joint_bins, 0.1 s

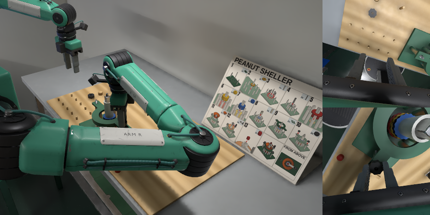R joints 73 37 -71 121 -97 104 133, 472 -127 128, 0 0 -100, 79 61 0, 27. L joints 119 46 -114 115 107 -79 63, 515 211 201, 0 0 -100, 0 -100 0, 44. Torso joints 630. Camera -71 -777 723, 63 55 -54, 66 -75 1

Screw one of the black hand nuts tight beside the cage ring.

127 129 129 128 128 129 151 54 128 128 128 128 128 128 128 102 128
